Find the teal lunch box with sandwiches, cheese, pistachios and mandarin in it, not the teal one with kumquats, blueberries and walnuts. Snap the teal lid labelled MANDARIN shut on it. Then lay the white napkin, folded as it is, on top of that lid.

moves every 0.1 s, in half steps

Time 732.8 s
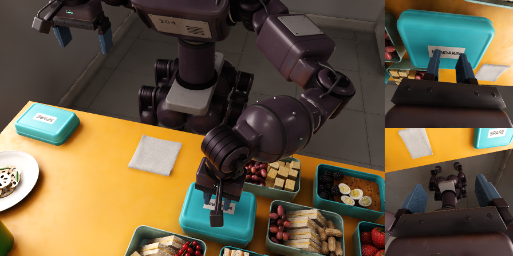C547 R440609416500600500403500526094e370578467 L514663347500600499407500537040e582631402

L471494536502538500500
L467512537502538500500
L467508539500538500500
L469498543500538500500
L469502543500538500500
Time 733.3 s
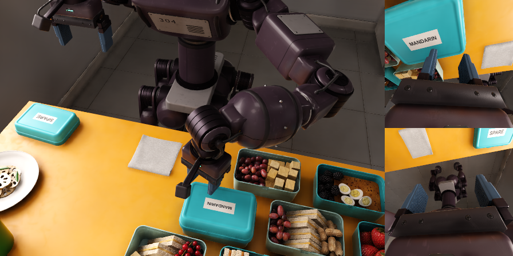C547 R440609417500600500403500526094e370577467 L506661358500600500425500566044e581631401

L467510541502538500500
L467510539502538500500
L467504541500538500500
L467504543500538500500e488498496
L467506541500536500500
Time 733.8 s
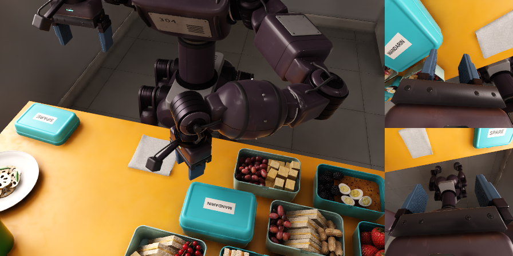C547 R440609417500600500403500526094e370577467 L498662368500600500452500588044e578632401

L467506539500536500500
L467504541500538500500
L467504543502538500500
L467504541502538500500
L467506541500538500500
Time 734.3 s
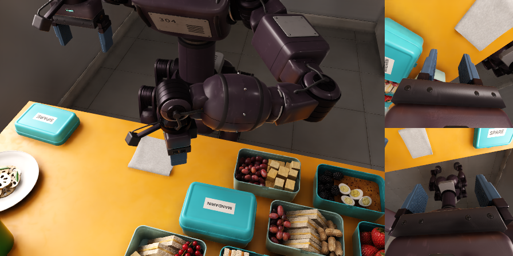C547 R440609416500600500403500526094e370577467 L489663379500600500483500599044e573633399

L467506541500538500500
L467504541500538500500
L467504541500538500500
L469504539500536500500
L474504530502528502500
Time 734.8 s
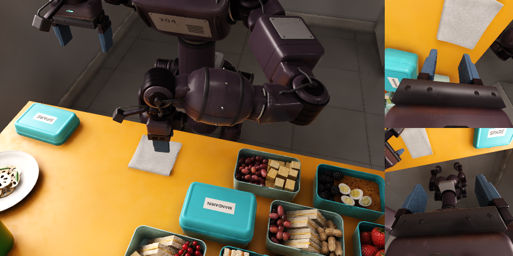C547 R440609416500600500403500526094e370577467 L481664389500600500517500599044e566635398

L482502520502520502500
L490502512
L496500504500504500500
L500500500
hold
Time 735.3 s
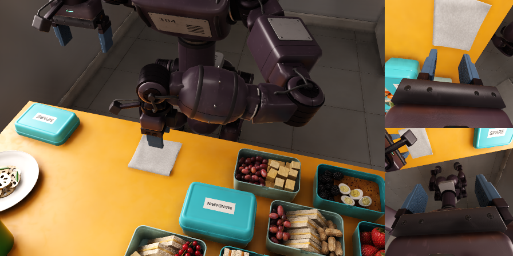C547 R440609416500600500403500526094e370577467 L479664392500600500526500597044e564635398

L498506500
L492530502
L484560504e490524502
L476586504
L472594504498502500500
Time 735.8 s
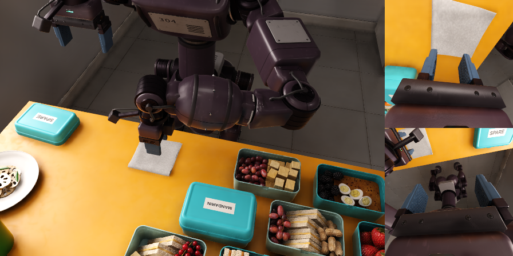C547 R440609416500600500403500526094e370577467 L476674393500600501526499597044e562640398

L478582504
L486558504
L494538500
L498532502
L500520500
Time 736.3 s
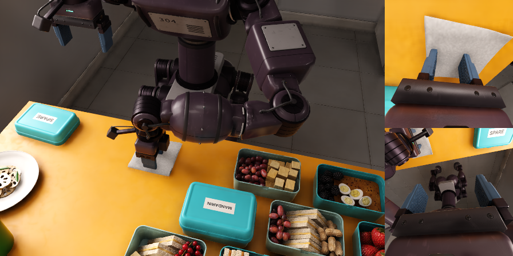C547 R440609416500600500403500526094e370577467 L472689394500600499527501596044e560648400

hold
L500510500502500498500
hold
hold
L500510502502500500490
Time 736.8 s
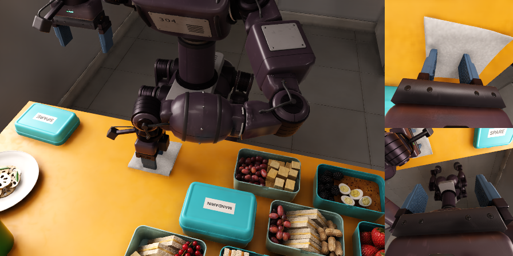C547 R440610416500600500403500526094e370577467 L472689394500600499527501596044e560648400

L500510500502500500490
L502510500504500500490
hold
L500508500502500498490
L500508502500500498490
